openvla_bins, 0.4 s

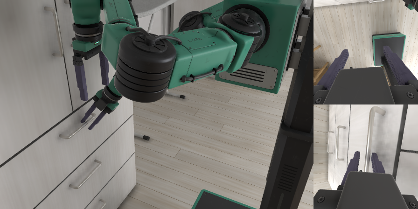R -252 69 1159, -62 68 39, -73 -68 2, 26. L -160 -43 825, 0 85 53, 46 -47 75, 80. Camera 1369, 0 -85 -53

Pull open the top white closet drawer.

126 131 130 128 128 128 83 128 128 128 128 128 128 255
